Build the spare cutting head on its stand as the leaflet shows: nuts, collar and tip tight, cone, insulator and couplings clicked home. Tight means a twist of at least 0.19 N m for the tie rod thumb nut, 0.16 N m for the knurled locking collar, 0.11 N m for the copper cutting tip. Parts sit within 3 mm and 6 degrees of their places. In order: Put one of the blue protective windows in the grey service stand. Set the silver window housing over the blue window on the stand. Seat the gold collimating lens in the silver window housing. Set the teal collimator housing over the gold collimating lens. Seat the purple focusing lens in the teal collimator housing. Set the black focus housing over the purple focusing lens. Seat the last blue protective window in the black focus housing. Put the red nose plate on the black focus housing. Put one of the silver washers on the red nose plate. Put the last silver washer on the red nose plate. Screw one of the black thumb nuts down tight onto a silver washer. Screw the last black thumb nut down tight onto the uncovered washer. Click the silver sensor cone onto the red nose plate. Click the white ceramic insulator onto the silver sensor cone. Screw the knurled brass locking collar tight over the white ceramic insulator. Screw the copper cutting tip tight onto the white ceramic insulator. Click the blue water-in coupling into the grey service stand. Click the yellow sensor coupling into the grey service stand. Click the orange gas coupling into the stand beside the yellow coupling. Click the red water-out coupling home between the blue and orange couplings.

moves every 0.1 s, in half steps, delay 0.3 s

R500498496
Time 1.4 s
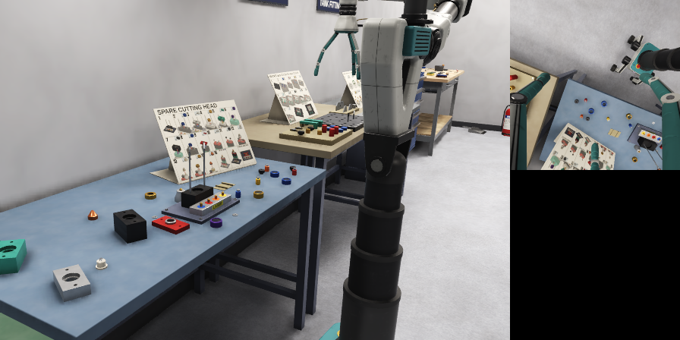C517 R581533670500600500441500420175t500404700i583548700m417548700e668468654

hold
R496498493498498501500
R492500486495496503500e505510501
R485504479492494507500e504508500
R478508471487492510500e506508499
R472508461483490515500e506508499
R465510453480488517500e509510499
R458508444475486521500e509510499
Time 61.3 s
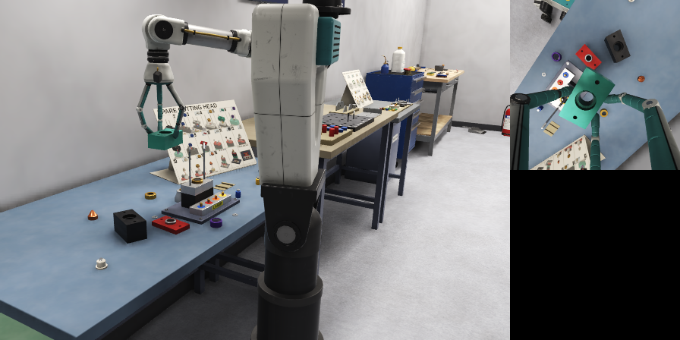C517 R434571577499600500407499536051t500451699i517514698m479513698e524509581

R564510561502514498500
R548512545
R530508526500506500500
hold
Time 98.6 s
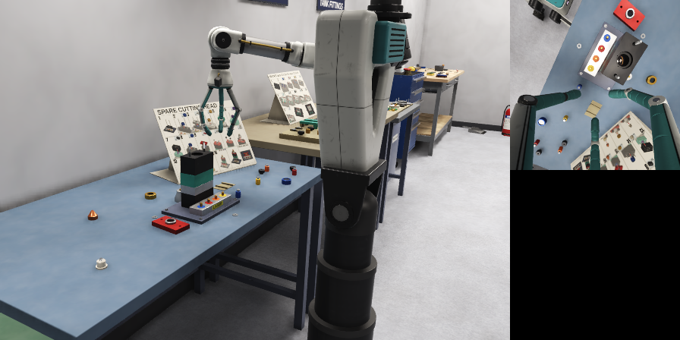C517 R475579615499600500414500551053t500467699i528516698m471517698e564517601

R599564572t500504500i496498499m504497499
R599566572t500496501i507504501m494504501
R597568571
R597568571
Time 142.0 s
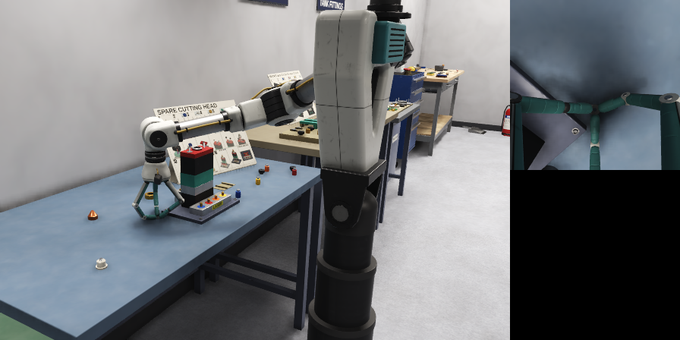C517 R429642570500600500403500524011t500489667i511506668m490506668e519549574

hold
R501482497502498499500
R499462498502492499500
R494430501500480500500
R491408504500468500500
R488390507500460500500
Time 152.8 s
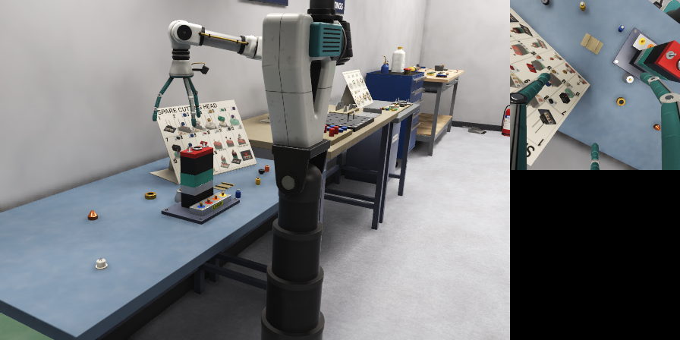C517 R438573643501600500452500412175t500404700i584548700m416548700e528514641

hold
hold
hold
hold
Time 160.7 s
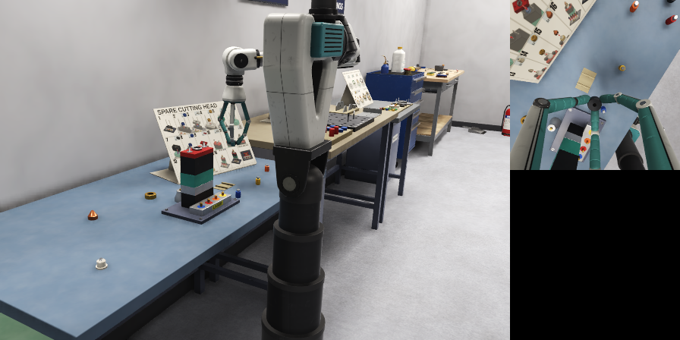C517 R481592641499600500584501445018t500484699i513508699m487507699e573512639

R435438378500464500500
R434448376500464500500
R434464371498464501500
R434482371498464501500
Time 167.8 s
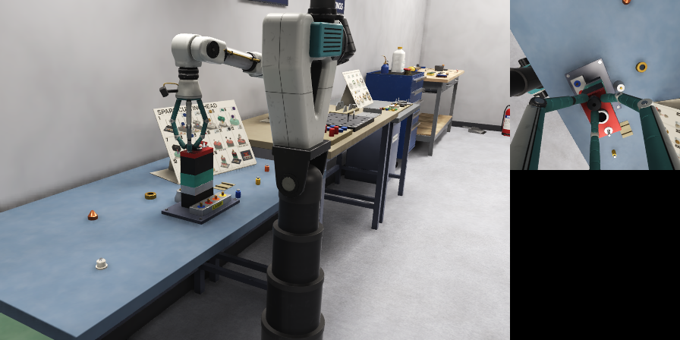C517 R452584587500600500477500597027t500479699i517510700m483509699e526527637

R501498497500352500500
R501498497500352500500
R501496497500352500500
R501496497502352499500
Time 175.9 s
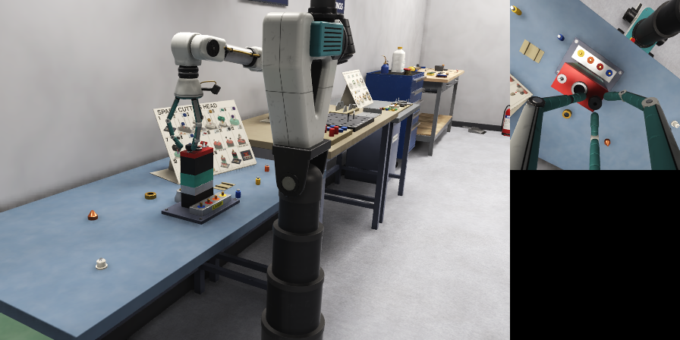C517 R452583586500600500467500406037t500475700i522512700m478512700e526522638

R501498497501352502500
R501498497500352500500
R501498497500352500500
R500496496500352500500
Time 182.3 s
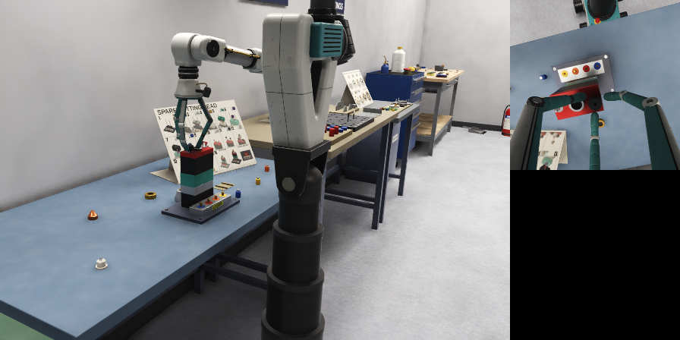C517 R452583586500600500408500460037t500475700i521512699m478512700e526524638

R501498497501352502500
R501496497501352502500
R501496497503352501500
R501496497502352499500
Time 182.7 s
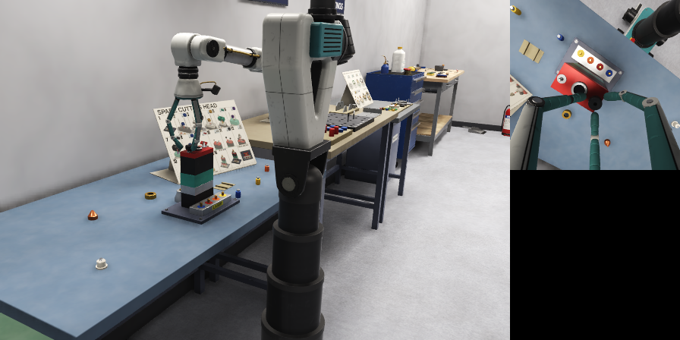C517 R452583586500600500467500406037t500475700i522512699m478512700e526523638

R500498496502352499500
R500498496500352500500
R501498497500352500500e509486505
R501498497500352500500
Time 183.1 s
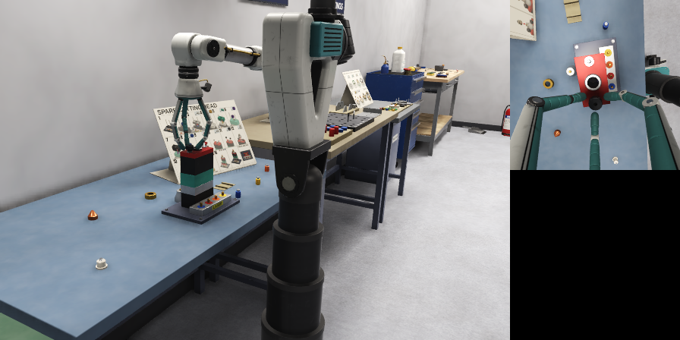C517 R451583586500600500547500412037t500475700i522512699m478512700e526521639

R501498497500352500500
R501498497500352500500t500505500i496498500m505498500
R501498497500352500500
R501498497501376502500t500505500m505497500
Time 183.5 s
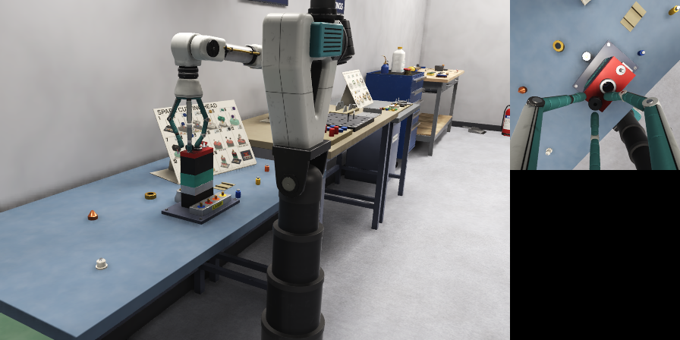C517 R451583586500600500597500475037t500475700i522512699m478512700e526519639

R501498497501420502500t500505500i497498500m505497500
Rt500505500i497498500m505497500
Rt500505500i497498501m501500500
Rt500501500i497498501
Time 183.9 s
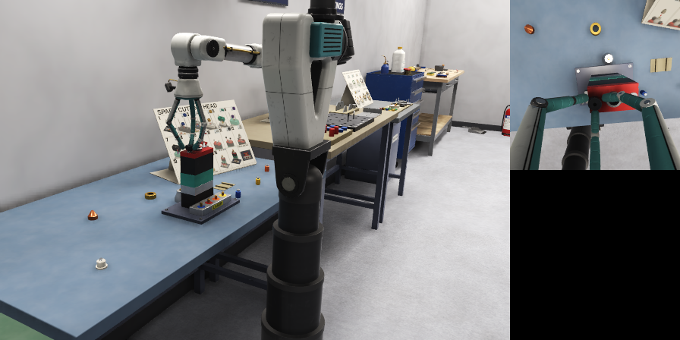C517 R452583586500600500588500548027t500481700i518511699m484510700e526519639

Ri496498500
Rt500500499i495497499
Rt500512496i488493495m514492495
Rt500520493i479488491m524486490
Rt500522492i476486489m526485489
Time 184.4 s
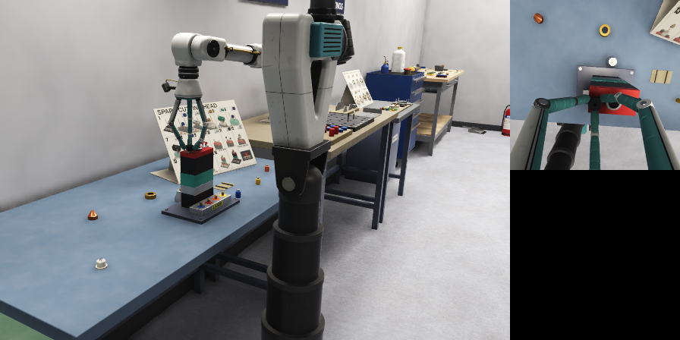C517 R452583586500600500582500557022t500483700i514508700m484509700e526518639

R501496497500522500500
R501496497500564500500t500520493m525487489
R501496497500602500500
R501496497500624500500e504500500
R501496497500634500500
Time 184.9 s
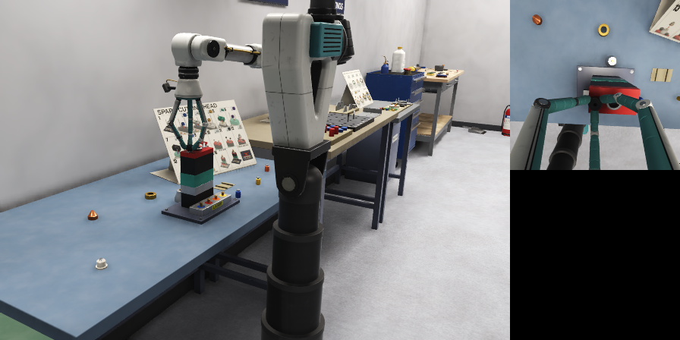C517 R451583586500600500588500547018t500485699i513508699m486508699e526519639

R501496497500636500500
R501496497500638500500
R501496497500638500500
R501496497500638500500
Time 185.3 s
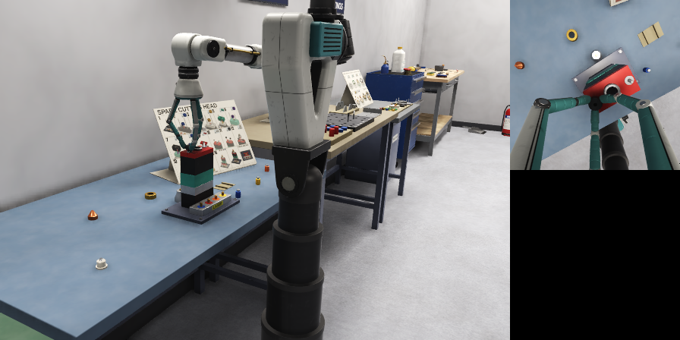C517 R451583586500600500599500488018t500485699i513508700m486508699e526519639

R501496497500638500500
R501496497500638500500e504502500
R500496496500638500500t500519493i475485488m523485489
R500496496500638500500t500520492i474484487m525484488
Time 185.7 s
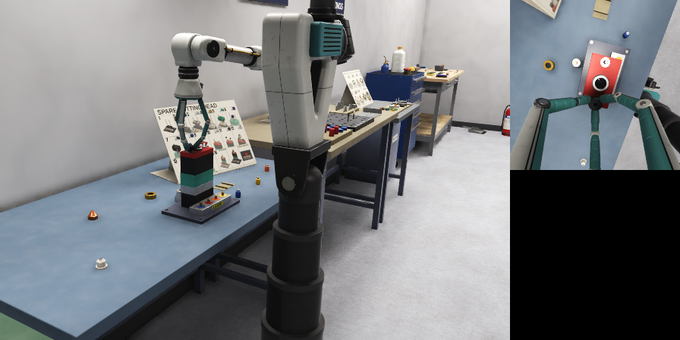C517 R452583586500600500563500422018t500486699i513508700m486508699e526521639

R500496496500638500500t500519493i475485488m523485489
R501496497500638500500
R500496496500638500500
R500496496500640500500e507506501
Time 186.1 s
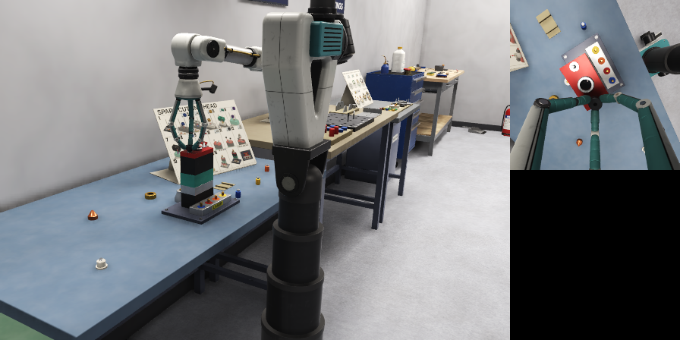C517 R452583586500600500491500400018t500485699i514507699m486508699e526522638

R500496496500640500500
R498496496500638500500
R498496496500638500500
R499496498501638502500
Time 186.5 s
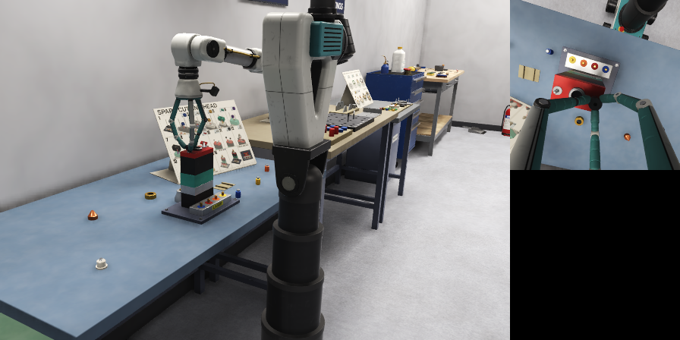C517 R452583586500600500424500435018t500485699i514507699m486508699e526523638

R499496498501638502500t500522492i471485486m526484488e506506499
R501496497500638500500t500525490i468483484m529482486
R499496498500638500500t500527489i465481482m532480484
R499496498500638500500
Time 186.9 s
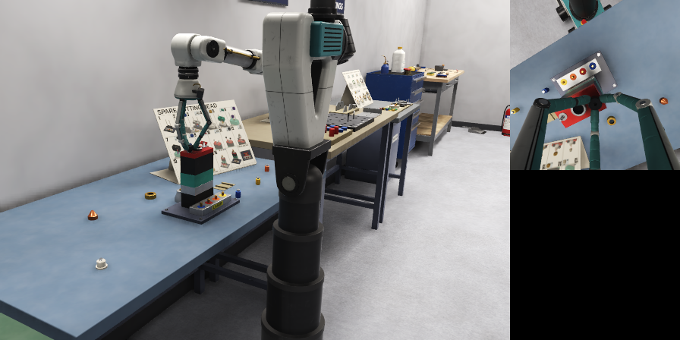C517 R452583586500600500400500506018t500485699i514507699m486507699e525525638

R499496498500638500500m532481484
R499496498500640500500e507504501
R499496498500640500500
R499496498500640500500
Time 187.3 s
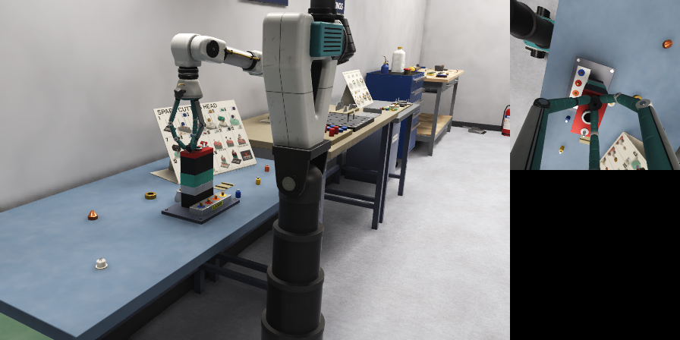C517 R452583586500600500432500574017t500485699i513507699m486507699e525526637

R501496497500638500500
R501496497502616499500t500514495i482489492m517491493
R501496497502574499500t500499500i500499500m501500500
R501496497502512499500t500499500i501500500m499500500
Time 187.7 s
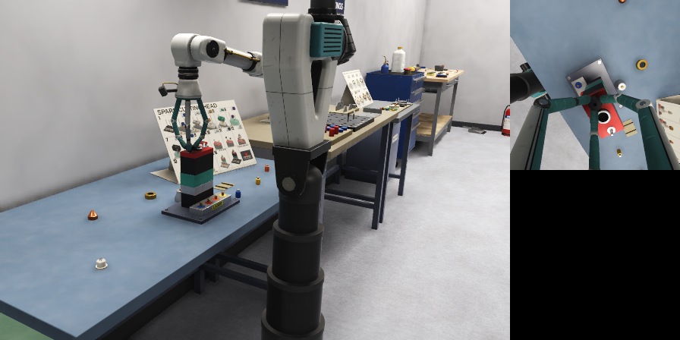C517 R452583586500600499503501600017t500486699i513508699m486507699e525527637

R501496497501444502500t500499500i501501500m499500500
R501498497500394500500t500499500i501501500m499500500
R501498497500368500500t500498500i502501500m499501500e509484507
R501498497500356500500t500492500i507504500m495504500
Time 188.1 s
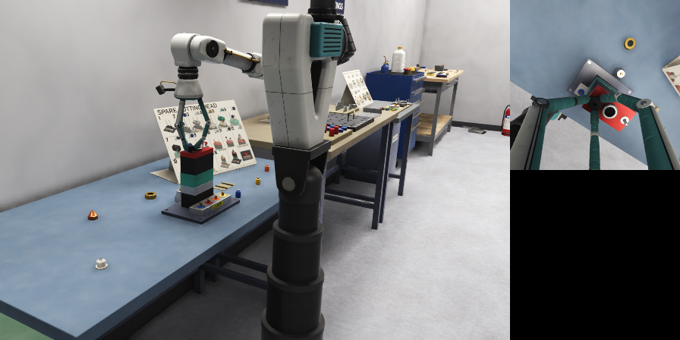C517 R452583586500600500537500593022t500483699i515508700m484508700e525529637

R501498497500354500500
R501498497500352500500
R501498497500352500500i501500500
R501498497500352500500m500501500
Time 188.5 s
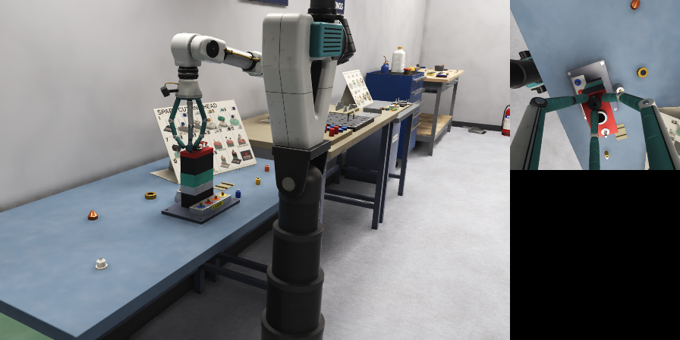C517 R451583586500600500467500595031t500478699i519511700m481510700e525527637

R501498497500352500500
R501498497502352499500e507486506
R500498496502352499500
R500496496502352499500
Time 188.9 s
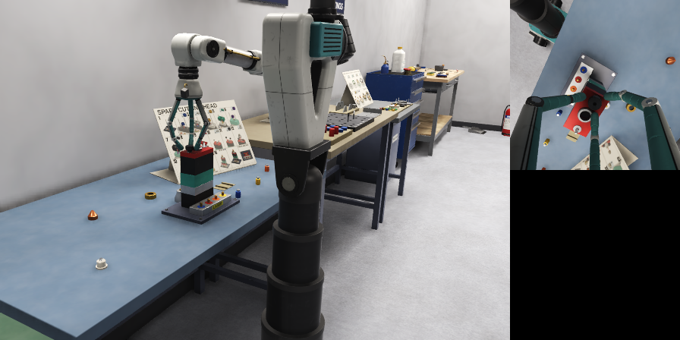C517 R452583586500600500405500531037t500475699i522512700m478512700e526525638

R500498496500352500500
R501496497500352500500
R501498497500352500500
R501498497500352500500e506486504
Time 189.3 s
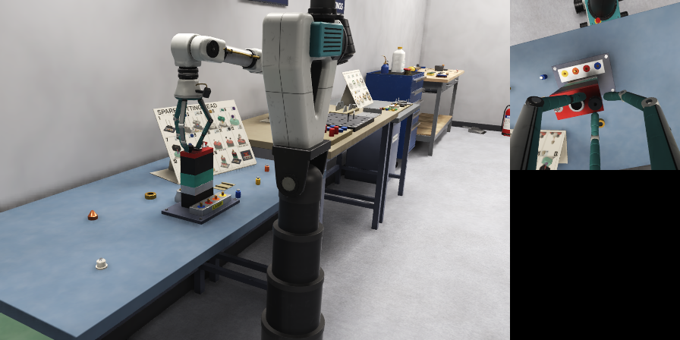C517 R452583586500600500408500460037t500475699i522512700m479512700e525524638

R501498497500352500500
R501498497500352500500
R501496497500350500500
R501498497500350500500
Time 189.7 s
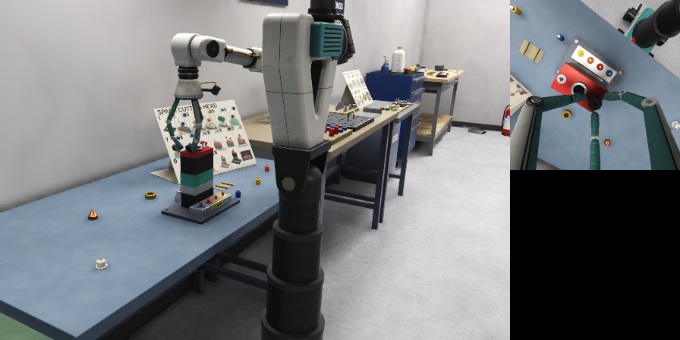C517 R452583586500600500467500406037t500475699i522512700m479512700e526523638

R501498497501352502500
R501498497501352502500
R501498497501352502500e508488503
R500498496502352499500
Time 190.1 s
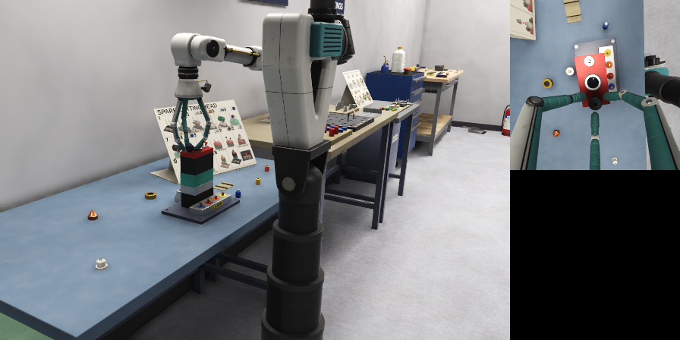C517 R452583586500600500548500412037t500475699i522512700m479512700e526521639

R500498496502352499500
R501498497502352499500t500504501i495497500m505497500
R501498497500352500500
R501496497500376500500t500504500i495497500m505497500
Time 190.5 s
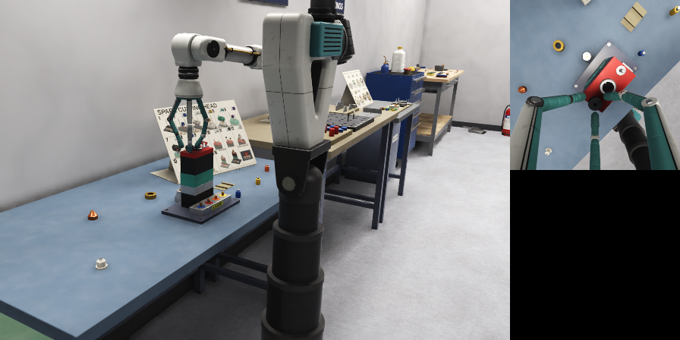C517 R452583586500600500597500475037t500475699i522512700m479512700e526520639

R501496497500420500500t500506500i495497500m505497500
Rt500506500i495497500m505497500
R501498497t500505500i495497500m505497500
Rt500501499i498499499m502499499
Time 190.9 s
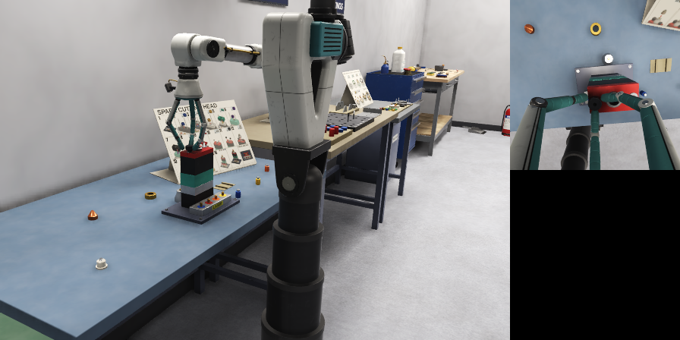C517 R452583586500600500585500553025t500480700i516509700m484509700e525519639

Rt500511496i486492494m515492494
Rt500521491i474485487m527485487
Rt500528489i465479482m536480482
R500498496500506500500
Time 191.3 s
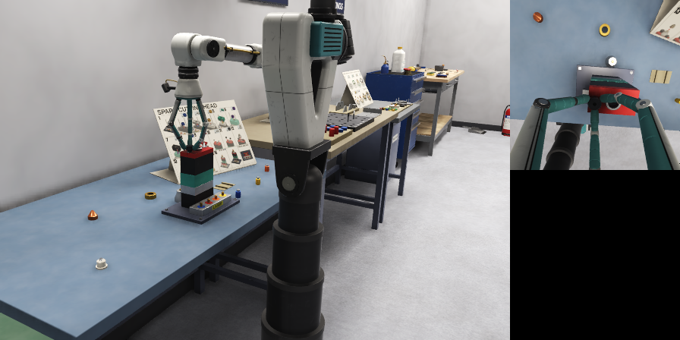C517 R452583586500600500582500558021t500483700i514508700m485508700e526518639

R501496497500540500500i467479483
R501496497500580500500e508496503
R501496497500612500500m533479483
R499496498501626502500
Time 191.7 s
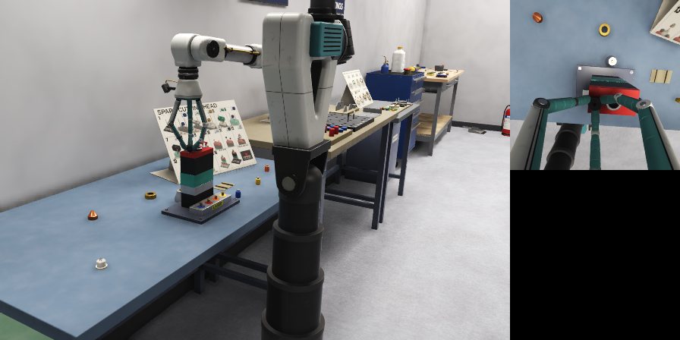C517 R452583586500600500583500556017t500485698i512508699m487508699e526519639

R499496498501630502500
R499496498500632500500
R499496498500632500500
R499496498500632500500i467479483m533478483
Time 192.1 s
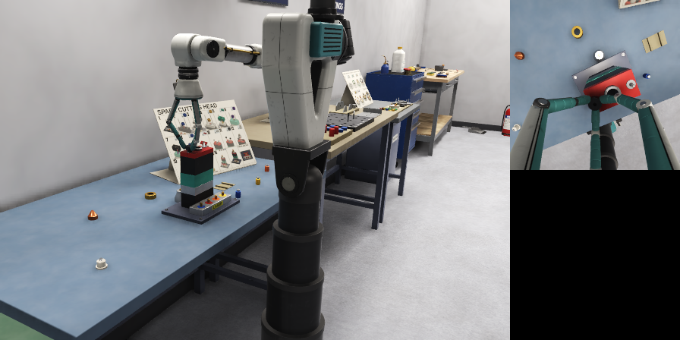C517 R452583586500600500600500500017t500485698i513508699m487509699e526519639

R499496498500632500500
R501496497500632500500e507502501
R499496498500632500500
R499496498500632500500m532477483
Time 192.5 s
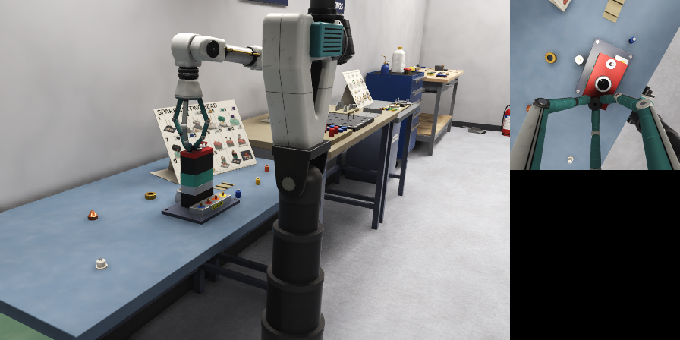C517 R452583586500600500575500433017t500485698i513508699m487509699e526520639

R499496498500632500500
R499496498500630500500
R499496498500618500500
R499496498502602499500
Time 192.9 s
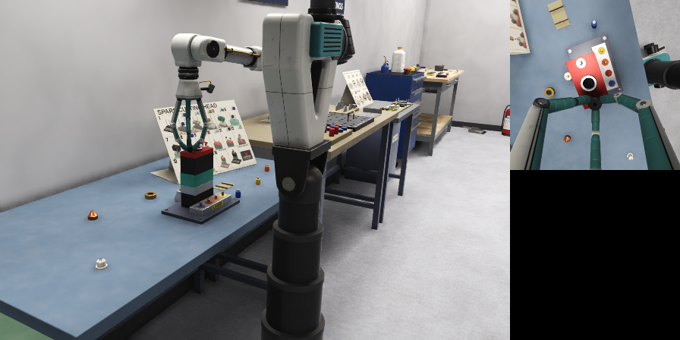C517 R452583586500600500511500401017t500485698i513508699m488508699e526521639

R501496497502590499500
R501496497500586500500
R501496497500584500500e507500501
R501496497500582500500
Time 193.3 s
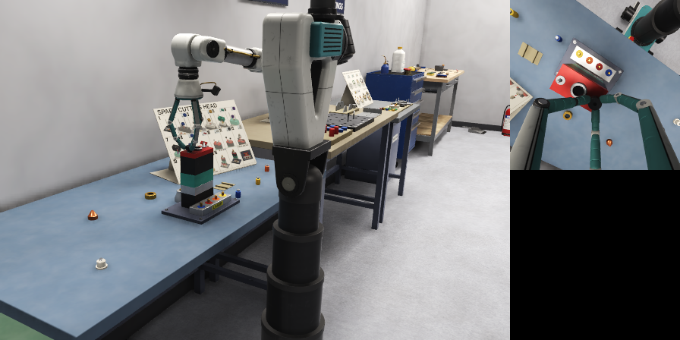C517 R452583586500600500449500414017t500485698i513508699m488508699e526523638

R501496497500582500500
R501496497500582500500t500526490m531476483
R501496497500582500500
R501496497500582500500
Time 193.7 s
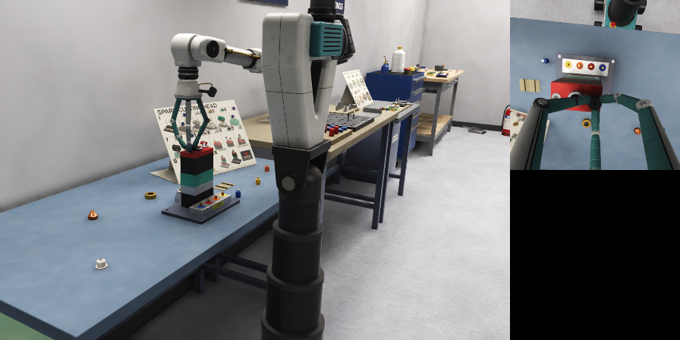C517 R452583586500600500416500446017t500485698i513508699m488508699e526523638

R501496497500582500500
R501496497502582499500
R501496497502582499500
R500496496500582500500m529474483e505498502
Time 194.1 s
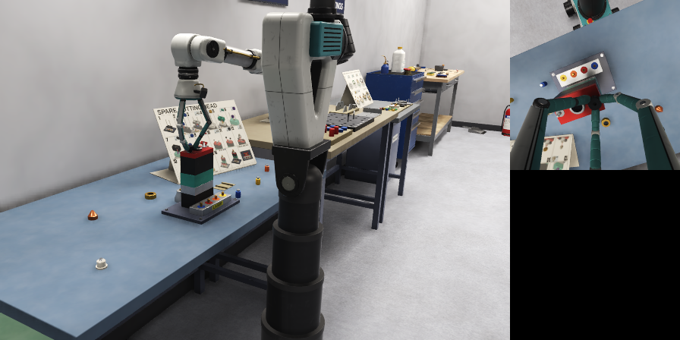C517 R451583586500600499401500489017t500485699i513507699m488508699e526524638

R500496496500582500500i464483483m528473483
R500496496500582500500
R500496496500582500500
R500496496501580502500i463484482m526472483
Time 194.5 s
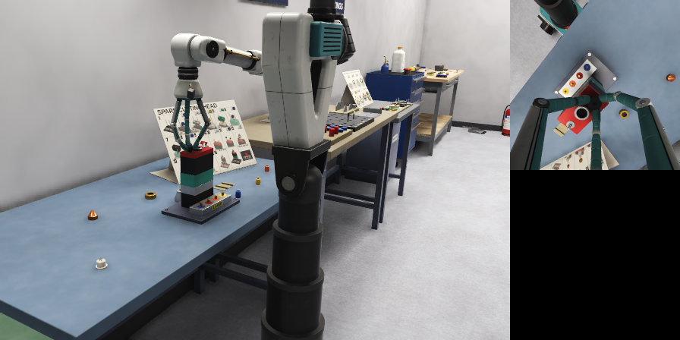C517 R452583587500600500406500534017t500484699i515505699m490509699e526525638

R500496496501566502500
R500496496500550500500
R500496496500536500500i462486483m525470483
R500498496500494500500
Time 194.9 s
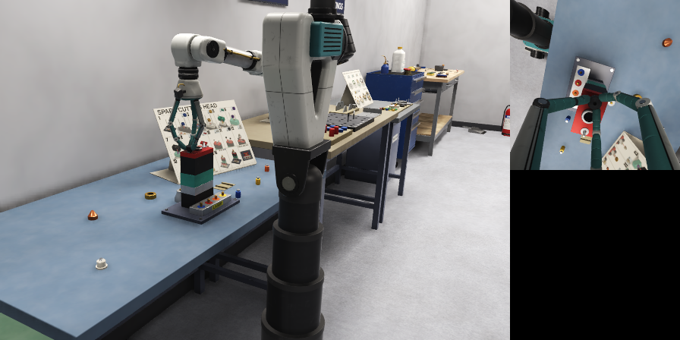C517 R452583587500600500430500571017t500484699i515505699m490509699e526526638

hold
Rt501527490i461487482m524468483
hold
hold
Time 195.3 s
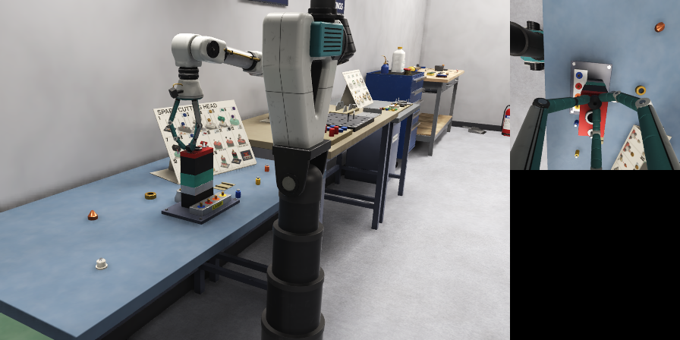C517 R452583587500600500439500580017t500484699i515505699m490509699e526526637

Rt501519493i473490489m519479489
Rt500506499i492497498m505493498
R501496497t500499500i501500500m499500500
Rt500499500i501501500m499500500
Rt500498500i501501500m498500500
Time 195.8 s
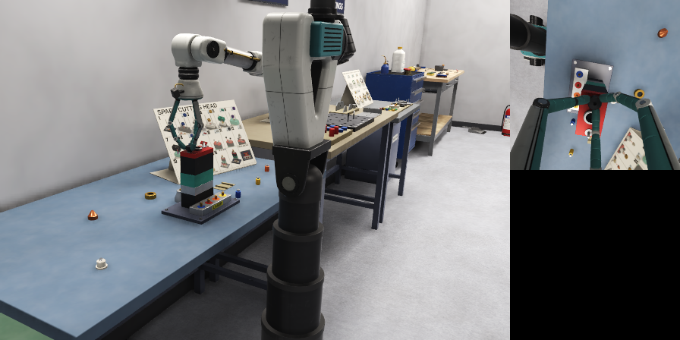C517 R452584586500600500435500576017t500484699i514506699m489509699e526526637

Rt500498500i501501500m498500500
Rt500494500i505504500m493503500
Rt500493500i505505500m492503500
Rt500496500m494502500
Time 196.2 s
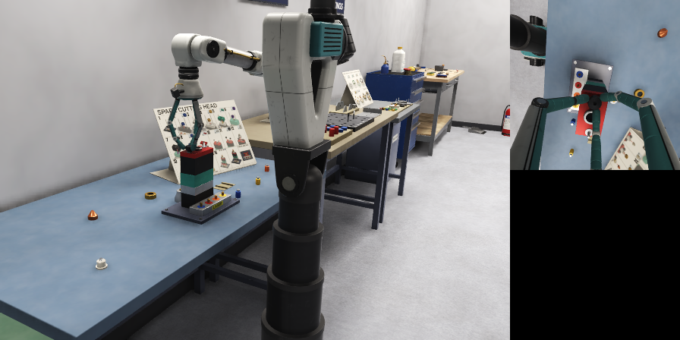C517 R452583586500600500436500577023t500481699i517507700m486510700e526526637

Rt500499500
R501494497
R500476496
R504456500500496500500t500498501i501501500m498500500
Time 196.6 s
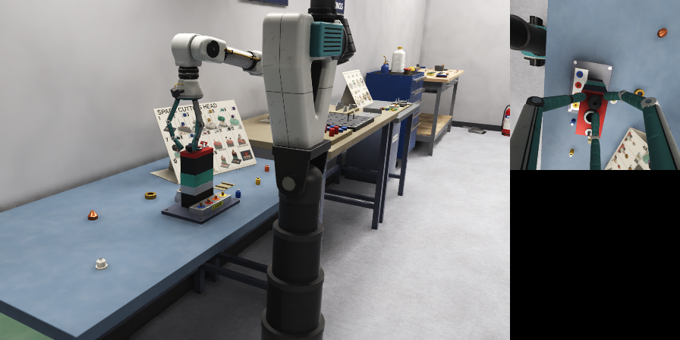C517 R452583587500600500436500577037t500475699i521512700m479513700e526526637

R517448519500488500500
R534452544500476500500t500499500
R553466569500466500500
R569480586500458500500
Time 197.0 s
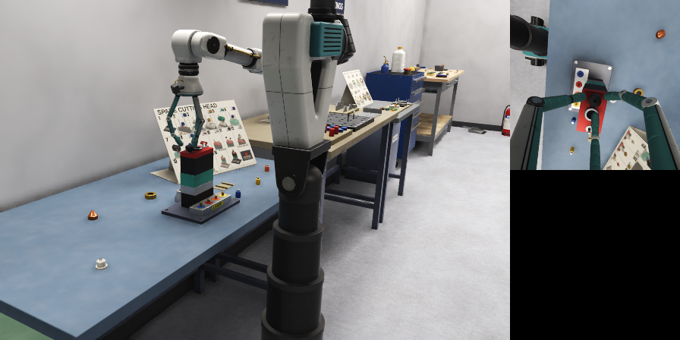C517 R452580587500600500435500576038t500474700i522512700m478513700e525525638

R578494595502454499500
R582506600502452499500
R580518601502450499500
R579526599502450499500
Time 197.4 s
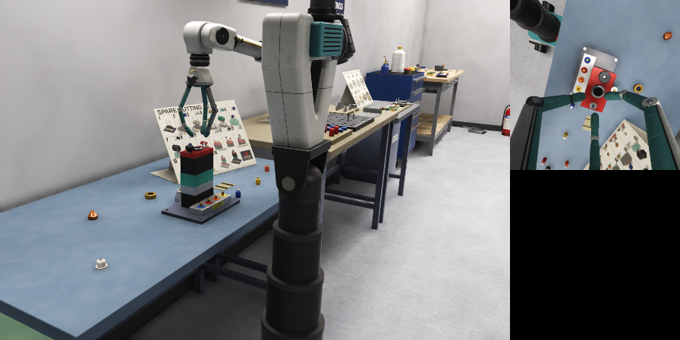C517 R460575598500600499422500562039t500474699i523513700m477513700e537520641

R579534599502450499500
R578536597502450499500
R578540597500450500500
R578542595500450500500
